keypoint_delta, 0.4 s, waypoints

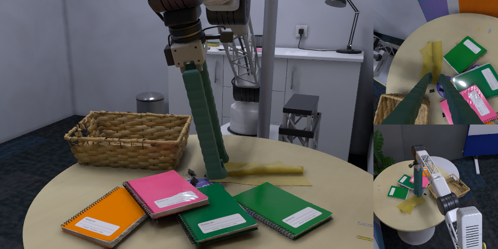R 69 360 824, 22 95 21, -16 25 -96, 32. Camera 1146, 0 31 95, 100 0 0

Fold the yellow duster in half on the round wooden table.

R532469537526500479525493468
